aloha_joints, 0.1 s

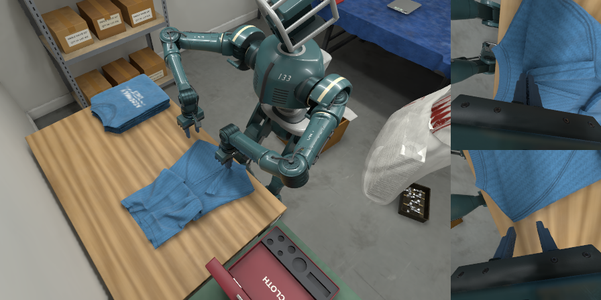R joints 93 51 -108 121 -96 75 -19, 375 -192 897, 0 0 -100, 100 -1 0, 40. L joints 84 20 -106 111 -102 75 3, 351 26 856, 0 0 -100, 100 1 0, 2. Torso joints 402. Base. Camera 812 539 1871, -40 -46 -80, -76 65 0
[1.474, 0.350, -1.847, 1.937, -1.777, 1.313, 0.061, 0.02, 1.629, 0.892, -1.893, 2.113, -1.684, 1.312, -0.332, 0.36, 0.402, 0.000, 0.000, 0.000]

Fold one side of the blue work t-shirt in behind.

[1.491, 0.416, -1.817, 1.957, -1.756, 1.287, 0.008, 0.00, 1.626, 0.883, -1.893, 2.111, -1.686, 1.312, -0.324, 0.36, 0.402, 0.000, 0.000, 0.000]
